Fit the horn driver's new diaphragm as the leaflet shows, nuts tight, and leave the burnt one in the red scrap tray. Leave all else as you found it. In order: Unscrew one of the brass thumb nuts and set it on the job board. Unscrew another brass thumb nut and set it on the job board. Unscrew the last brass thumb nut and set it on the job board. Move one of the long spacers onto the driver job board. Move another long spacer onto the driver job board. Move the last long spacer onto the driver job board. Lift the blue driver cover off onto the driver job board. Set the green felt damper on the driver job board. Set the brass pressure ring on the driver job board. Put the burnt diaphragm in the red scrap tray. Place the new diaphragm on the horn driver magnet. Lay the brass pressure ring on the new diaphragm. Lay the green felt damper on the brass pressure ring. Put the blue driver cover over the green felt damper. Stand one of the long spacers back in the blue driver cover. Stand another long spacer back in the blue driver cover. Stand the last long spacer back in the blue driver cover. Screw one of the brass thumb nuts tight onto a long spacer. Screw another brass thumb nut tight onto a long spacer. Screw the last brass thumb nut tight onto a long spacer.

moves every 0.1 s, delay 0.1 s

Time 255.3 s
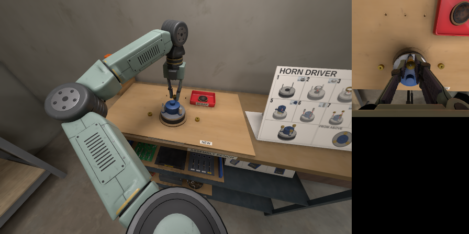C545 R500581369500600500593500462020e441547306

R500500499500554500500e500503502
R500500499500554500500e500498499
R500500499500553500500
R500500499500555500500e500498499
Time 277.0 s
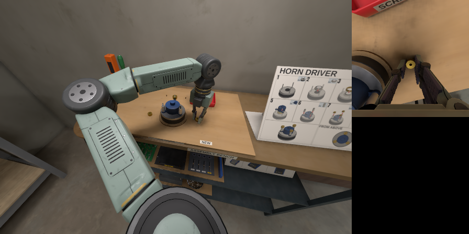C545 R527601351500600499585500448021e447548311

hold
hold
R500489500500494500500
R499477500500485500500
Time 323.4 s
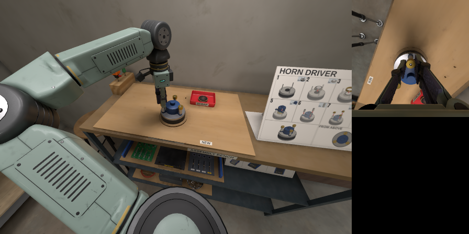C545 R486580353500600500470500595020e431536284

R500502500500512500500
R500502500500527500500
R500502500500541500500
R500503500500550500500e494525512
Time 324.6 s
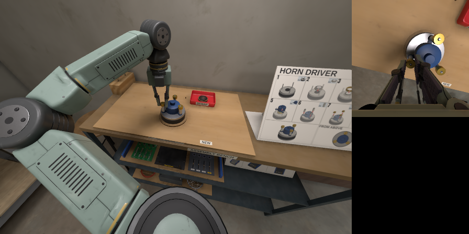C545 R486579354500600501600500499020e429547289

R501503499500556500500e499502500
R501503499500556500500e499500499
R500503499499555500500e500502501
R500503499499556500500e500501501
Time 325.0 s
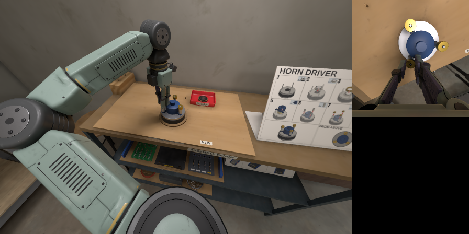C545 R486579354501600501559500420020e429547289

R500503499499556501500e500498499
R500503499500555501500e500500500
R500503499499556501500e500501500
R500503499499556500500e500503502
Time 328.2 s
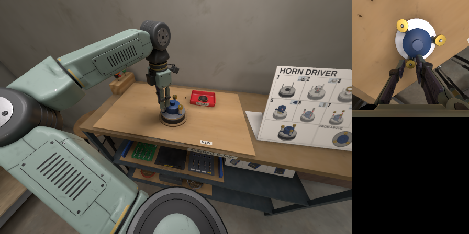C545 R486580354501600500575500434028e430539285

R500500500500446501500e500502502
R500500500500447500500e501498499
R500500500500447500500e501497498
R499499500500446500500e501496498
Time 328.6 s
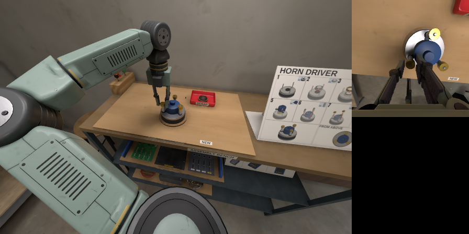C545 R486580354500600500600500510027e431538285

R500500500500446500500e500501501
R500500500500446500500e500500500
R501500500500446500500e500500500
R500499500500445500500e500501501
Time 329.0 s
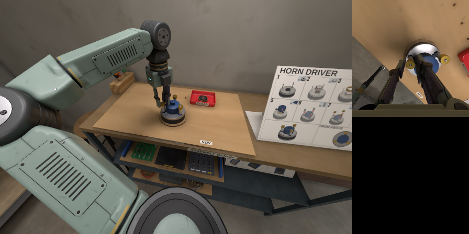C545 R486580354500600500560500580027e431538285

R500500500500447500500e500499500
R500500500500449500500e499502501
R500500500500457500500e500500500
R500500500500468500500
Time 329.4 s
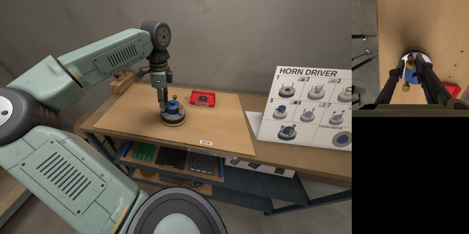C545 R486580354500600500497500600027e431538285

R500500500500482500500
hold
hold
R500500500500500500484
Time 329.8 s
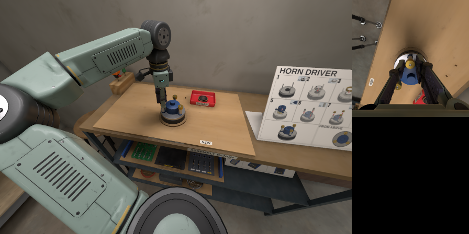C545 R486580354500600500474500597027e431536284

hold
hold
hold
hold
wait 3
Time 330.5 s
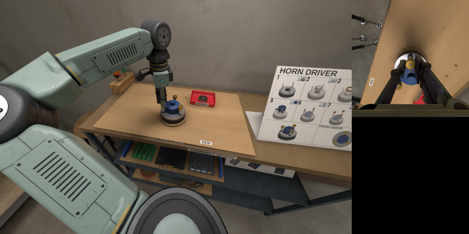C545 R486580354500600500474500597021e431536284

hold
hold
hold
hold
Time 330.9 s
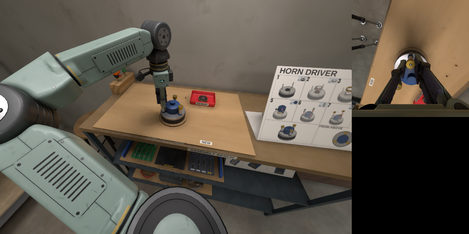C545 R486580353500600500474500597020e431536284

hold
hold
R500500501500513500500
R500500501500527500500
R500500501500539500500e495519510
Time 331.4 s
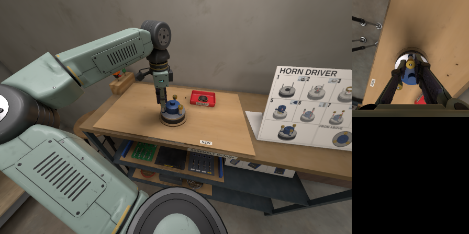C545 R486580354500600500482500598020e431537285

R500500501500549500500
R500500501500554500500
R500500500500554500500e497513506
R500500500500554500500e499506503
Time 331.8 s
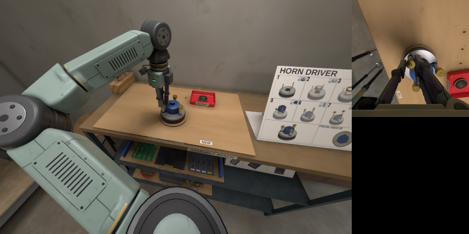C545 R486580354500600500556500583020e429546289

R500500500500555500500e500499499
R500500500500554500500e499502500
R500500500500554500500e500499499
R500500500500554500500
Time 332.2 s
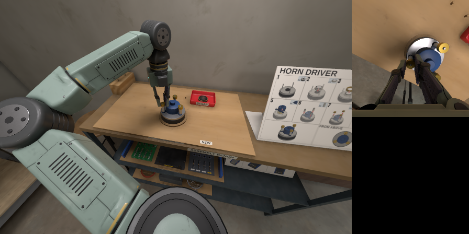C545 R486580354500600500599500514020e429547289

R500500499500553500500e500500500
R500500499499554500500e500498499
R500500499500555500500e500497498
R500500499499554500500e500500500
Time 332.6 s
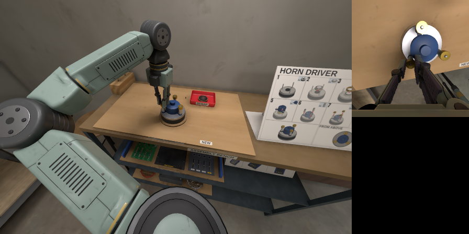C545 R486580354500600501578500438020e429547289

R499500499499553500500e500500500
R499500499500553500500e500497498
R499500499500554500500e500500500
R499500499500553501500e500500500
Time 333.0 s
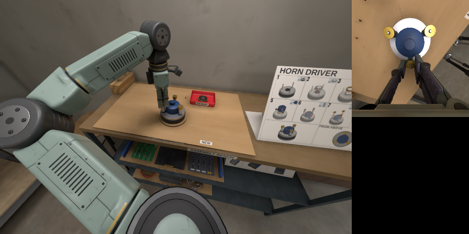C545 R486580354501600500509500400020e429547289

R499500499500555501500e500501501
R499500499500553500500e500500500
R499500500500554500500e500501501
R499500500500553501500e501497499
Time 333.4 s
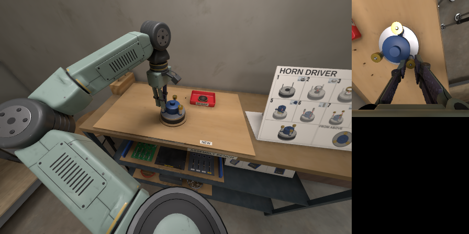C545 R486580354501600500441500419020e429547290

R499500500500553501500e500501500
R498500500500554500500e500499499
R498500500500552500500e500501501
R499500500500543501500
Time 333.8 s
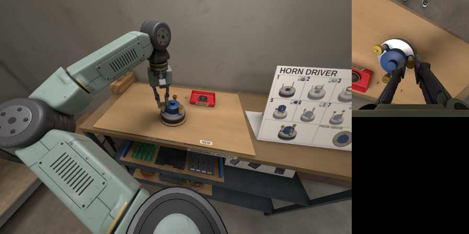C545 R486580353501600500401501488020e429547290

R499500501500533500515
R499500501501518500507
hold
hold
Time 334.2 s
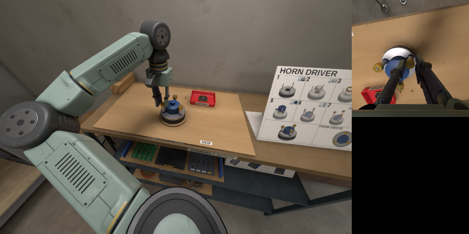C545 R486580354500600500407500537027e429551291

R500500500500498500500
R500500500500487500500
R500500500500474500500
R500500500499461500500
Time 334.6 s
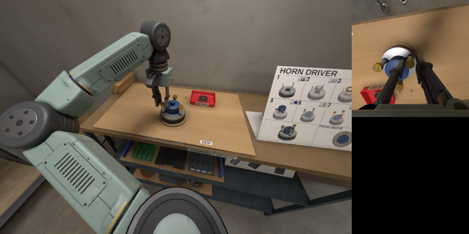C545 R486580354500600500405500530027e429550291

R500500500500452500500e503479489
R500500500500447500500
R500500499500446500500
R500500500500447500500e502491494
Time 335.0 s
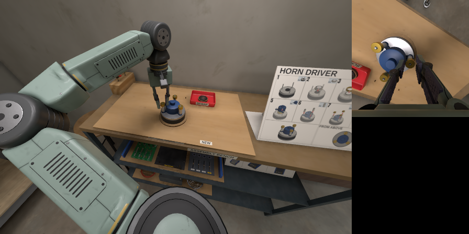C545 R486580354500600500411500454027e430540286

R500500500500445500500
R500500500500446500500e500498498
R500499500500447500500e499501500
R500500500500446500500e499502500
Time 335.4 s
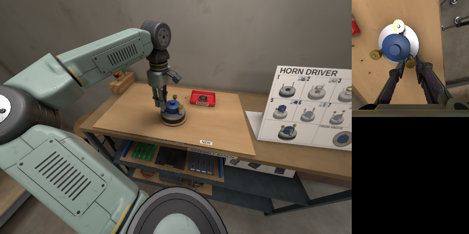C545 R486580354500600500473500404027e431538285

R500500500500445500500e499502500
R500500500501446500500e499500499
R500500500501447500500e499501500
R500500500500446500500e500500500
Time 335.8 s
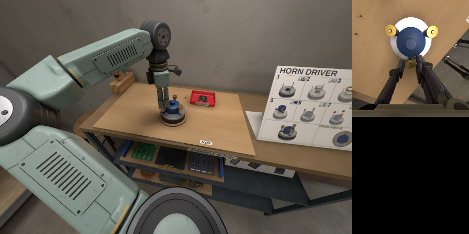C545 R486580354500600500552500415027e430538285

R500500500500446500500e500500500
R500500500500446500500e499502501
R500500500500447500500e500499499
R500500500500446500500e500501501
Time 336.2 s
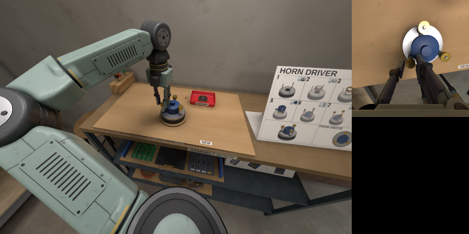C545 R486580354500600500598500479027e431538285

R500500500500446500500e500500500
R500500500500446500500e500501500
R500500500500447500500e499503501
R500500500500446500500e500499500
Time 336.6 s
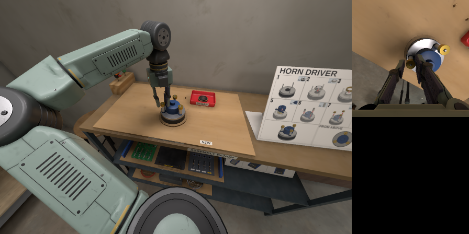C545 R486580354500600500582500558027e430539285

R500500500500447500500e500500500
R500500500500447500500e500500500
R500501500500448500500e500501501
R500500500500456500500
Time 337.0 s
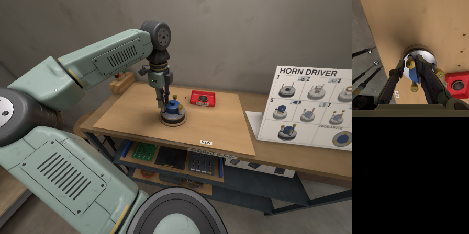C545 R486580354500600500515500599027e430539285

R500500500500468500500
R500499500500483500500e502494497
R500500500500494500500
hold
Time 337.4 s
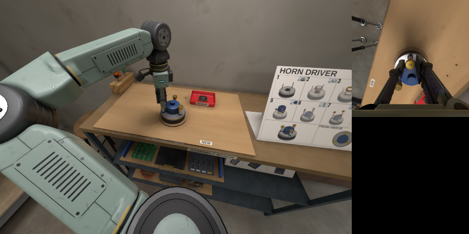C545 R486580354500600500474500597027e431536284

R500500500500501500484
hold
hold
hold
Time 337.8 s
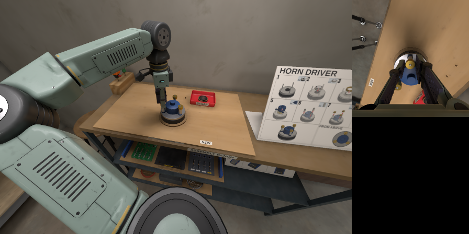C545 R486580354500600500475500597022e431536284

hold
hold
hold
hold
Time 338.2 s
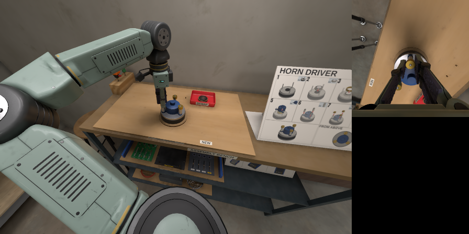C545 R486580354500600500475500597021e431536284

hold
hold
R500500500500512500500
R500500500500526500500
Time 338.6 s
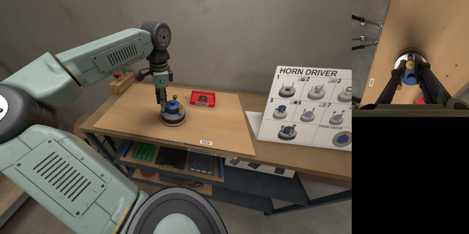C545 R486580354500600500475500597020e431536284

R500500500500539500500
R500500500500549500500
R500500500500553500500e495525513
R500500500500554500500e497515508
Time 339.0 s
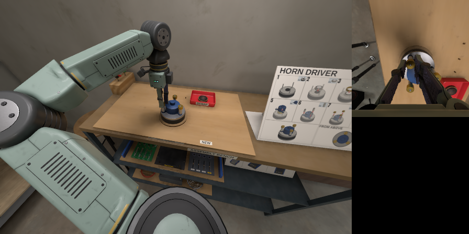C545 R486580354500600500540500592020e429546289

R500500500500553500500e499506503
R500500500500553500500e500501500
R500500500500554500500e500502501
R500500499500554500500e500500500
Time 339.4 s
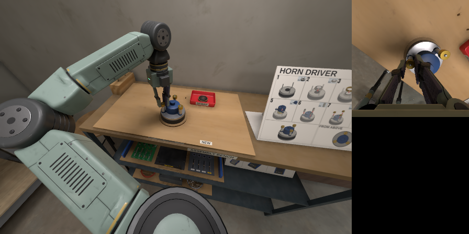C545 R486580354500600500590500544020e429547289

R500500499500554500500e500500500
R500500499500554500500e500497498
R499500499500554500500e500502501
R499500499500554500500e500499499
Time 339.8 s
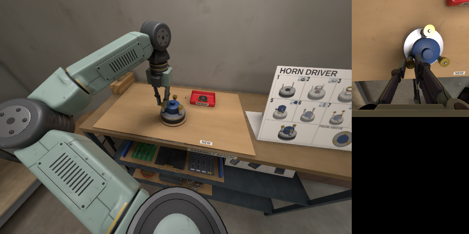C545 R486580354500600501590500456020e429547289

R499500500500555500500e501498500
R499500500500554501500e501498500
R499500500500553501500e500501501
R499500500500554501500e500499500
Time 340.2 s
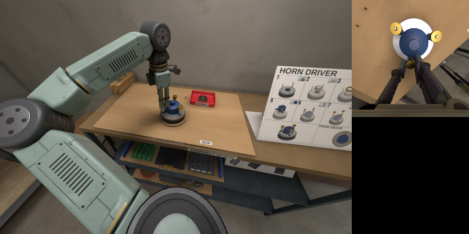C545 R486580354501600500538500408020e429547289

R499500500500554500500e500502501
R499500500500554500500e500500500
R499500500500553500500e501496498
R499500500500554501500e500499500
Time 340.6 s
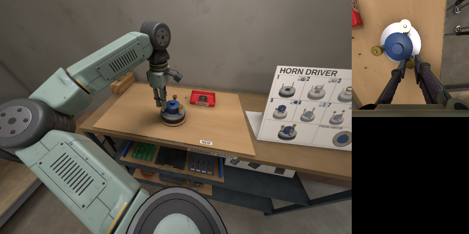C545 R486580354501600500450500413020e429547289

R499500500500555501500e500500500
R499500500500555500500e500500500
R499500501500554500500e500500500
R499500501500552500500e500501501
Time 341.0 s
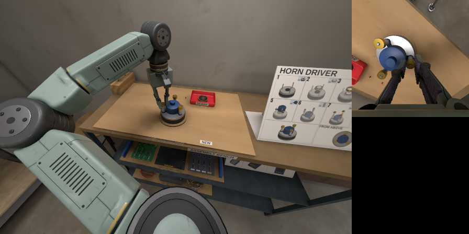C545 R486580353500600500402500478020e429547290

R499500501500543500500
R499500501500532500515
R499500501500518500507
hold
